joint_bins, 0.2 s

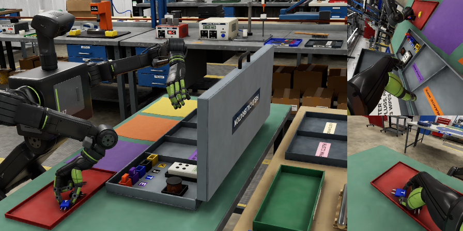R joints 116 47 -134 103 -79 108 39, 379 -396 20, 13 -45 -88, -96 -29 0, 9, tips 16 31 124, 16 66 125, 6 44 65, -10 41 57, -21 40 53. L joints 100 47 -78 96 106 -65 -46, 525 130 182, 41 1 -91, -2 100 1, 90, tips 15 6 124, 21 -99 126, 4 -100 126, -13 -100 122, -28 -100 105. Torso joints 290. Base. Camera 1184 -1250 679, -42 84 -34, 90 44 -5

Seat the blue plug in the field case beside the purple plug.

132 129 129 128 130 132 127 0 127 121 131 127 135 131 128 128 127 128 128 128 128 128 127 128 128 128 128 128 128 128 240 128 128 128 128 128 128 128 128 128 128 128 128 128 128 128 128 128 128 128
